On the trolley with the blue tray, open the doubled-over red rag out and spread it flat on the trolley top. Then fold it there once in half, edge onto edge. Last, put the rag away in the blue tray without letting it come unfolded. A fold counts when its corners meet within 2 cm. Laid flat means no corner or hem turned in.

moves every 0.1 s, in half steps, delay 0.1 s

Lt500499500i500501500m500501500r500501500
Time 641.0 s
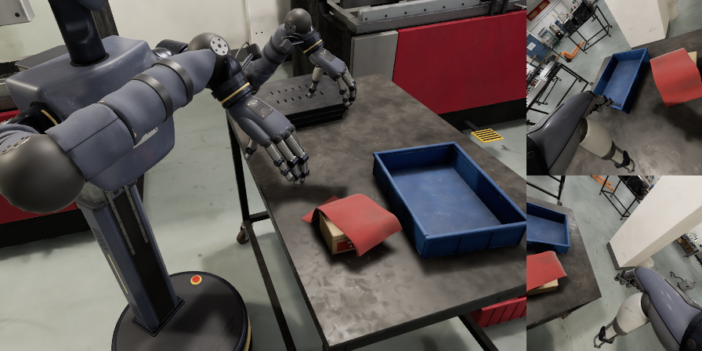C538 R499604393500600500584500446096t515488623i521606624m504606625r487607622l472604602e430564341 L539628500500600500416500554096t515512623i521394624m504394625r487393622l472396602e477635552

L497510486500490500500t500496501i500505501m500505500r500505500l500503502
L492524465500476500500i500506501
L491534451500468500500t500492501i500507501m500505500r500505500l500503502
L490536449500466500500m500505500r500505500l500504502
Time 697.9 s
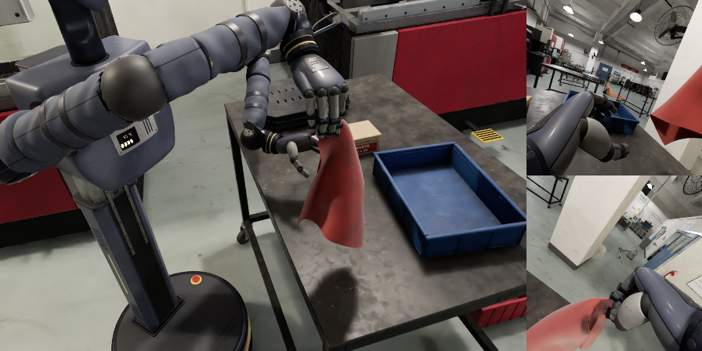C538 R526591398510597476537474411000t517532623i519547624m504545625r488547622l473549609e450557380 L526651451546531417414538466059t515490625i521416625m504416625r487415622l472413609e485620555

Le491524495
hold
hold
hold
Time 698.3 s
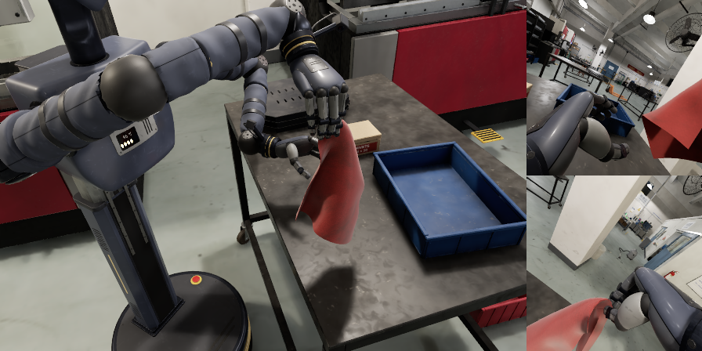C538 R526591398510597476537474411000t517532623i519547624m504545625r488547622l473549609e450557380 L526649449548526416414533461059t515490625i521416625m504416625r487415622l472413609e484623554

hold
hold
hold
hold
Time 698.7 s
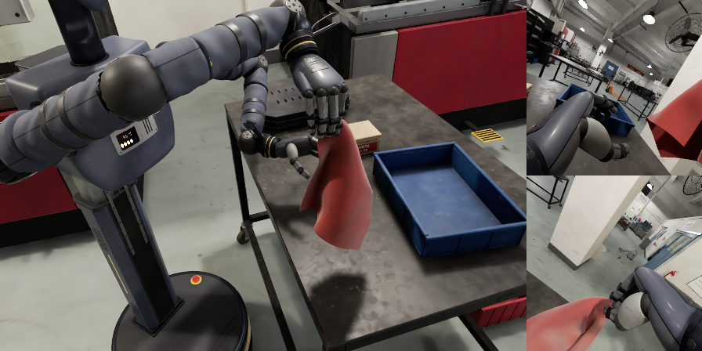C538 R526591398510597476537474411000t517532623i519547624m504545625r488547622l473549609e450557380 L526649449548526416414533461059t515490625i521416625m504416625r487415622l472413609e484623554

hold
hold
hold
hold
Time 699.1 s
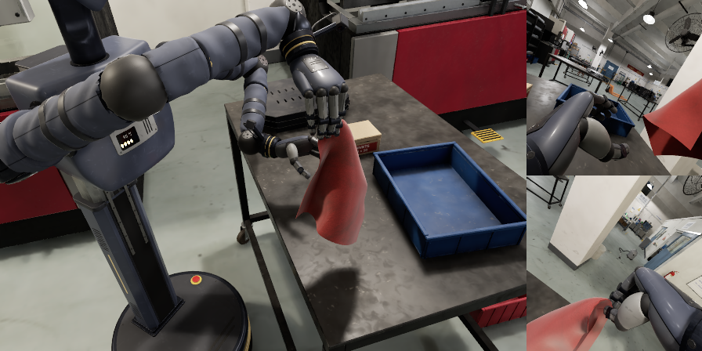C538 R526591398510597476537474411000t517532623i519547624m504545625r488547622l473549609e450557380 L526649449548526416414533461059t515490625i521416625m504416625r487415622l472413609e484623554

hold
hold
hold
hold
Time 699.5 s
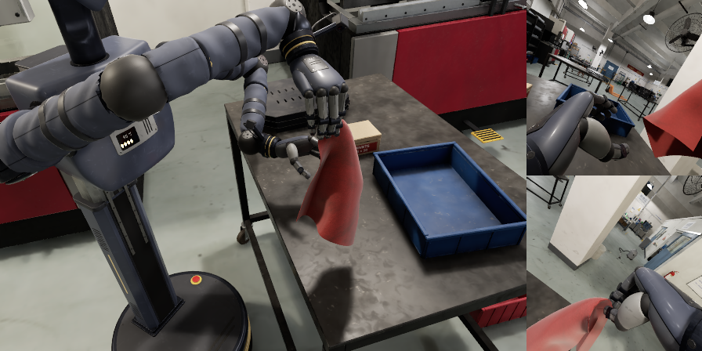C538 R526591398510597476537474411000t517532623i519547624m504545625r488547622l473549609e450557380 L526649449548526416414533461059t515490625i521416625m504416625r487415622l472413609e484623554

hold
hold
hold
hold
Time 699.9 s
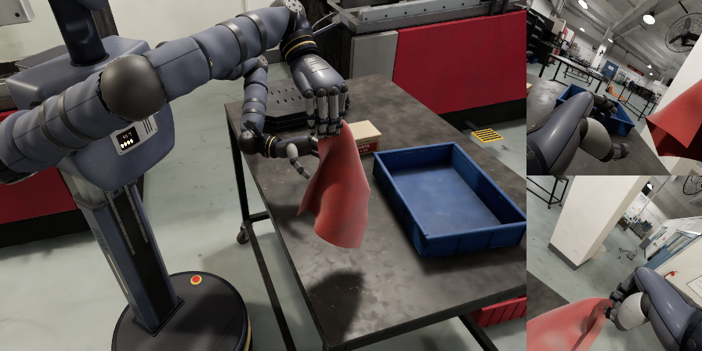C538 R526591398510597476537474411000t517532623i519547624m504545625r488547622l473549609e450557380 L526649449548526416414533461059t515490625i521416625m504416625r487415622l472413609e484623554

hold
hold
hold
hold
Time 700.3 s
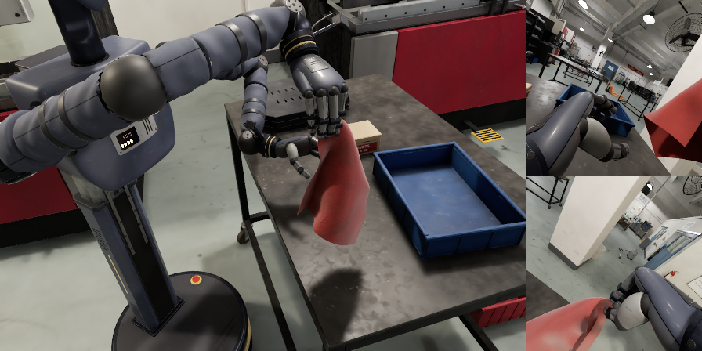C538 R526591398510597476537474411000t517532623i519547624m504545625r488547622l473549609e450557380 L526649449548526416414533461059t515490625i521416625m504416625r487415622l472413609e484623554

hold
hold
hold
hold
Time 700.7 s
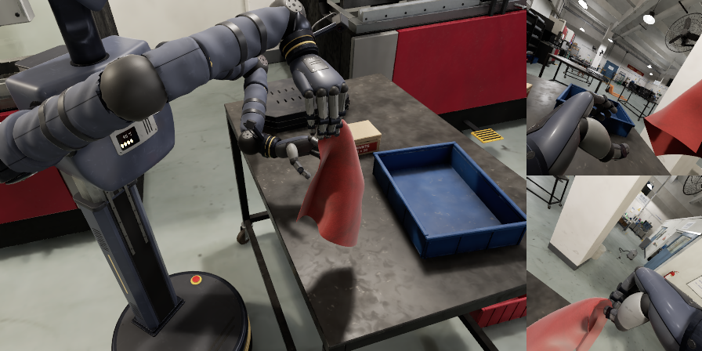C538 R526591398510597476537474411000t517532623i519547624m504545625r488547622l473549609e450557380 L526649449548526416414533461059t515490625i521416625m504416625r487415622l472413609e484623554

hold
hold
hold
hold
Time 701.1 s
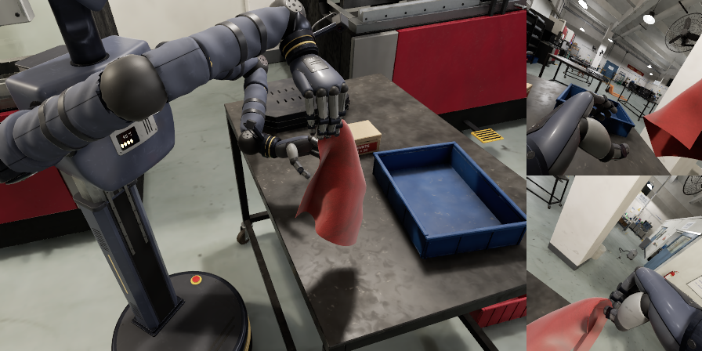C538 R526591398510597476537474411000t517532623i519547624m504545625r488547622l473549609e450557380 L526649449548526416414533461059t515490625i521416625m504416625r487415622l472413609e484623554

hold
hold
hold
hold
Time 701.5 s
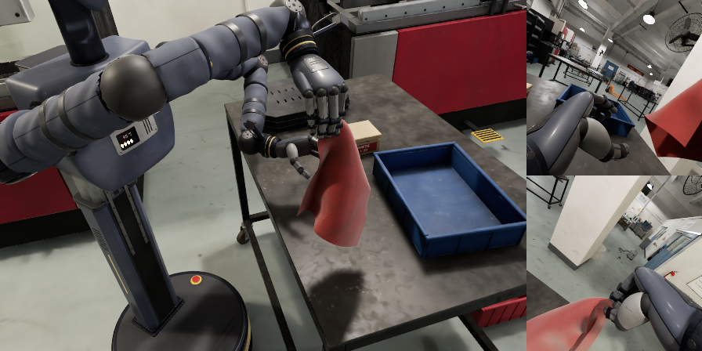C538 R526591398510597476537474411000t517532623i519547624m504545625r488547622l473549609e450557380 L526649449548526416414533461059t515490625i521416625m504416625r487415622l472413609e484623554

hold
hold
hold
hold
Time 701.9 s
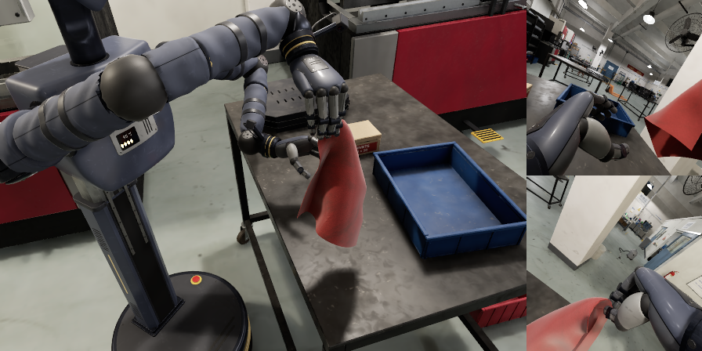C538 R526591398510597476537474411000t517532623i519547624m504545625r488547622l473549609e450557380 L526649449548526416414533461059t515490625i521416625m504416625r487415622l472413609e484623554

hold
hold
hold
hold
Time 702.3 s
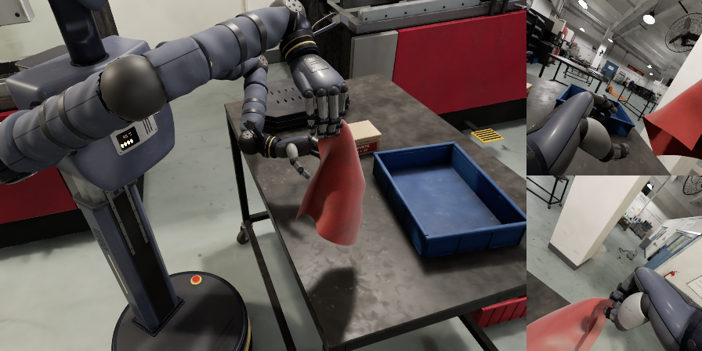C538 R526591398510597476537474411000t517532623i519547624m504545625r488547622l473549609e450557380 L526649449548526416414533461059t515490625i521416625m504416625r487415622l472413609e484623554

hold
hold
hold
hold
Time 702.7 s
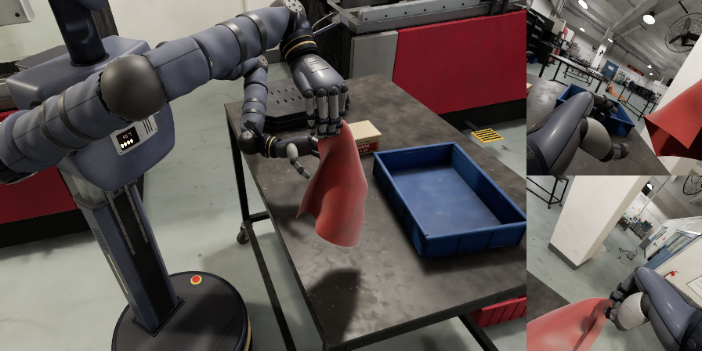C538 R526591398510597476537474411000t517532623i519547624m504545625r488547622l473549609e450557380 L526649449548526416414533461059t515490625i521416625m504416625r487415622l472413609e484623554

hold
hold
L486494486494486500500t500498500i500503500m500502500r500502500l500502500
L475488471490474498500t500495500i500505500m500505500r500505500l500505500
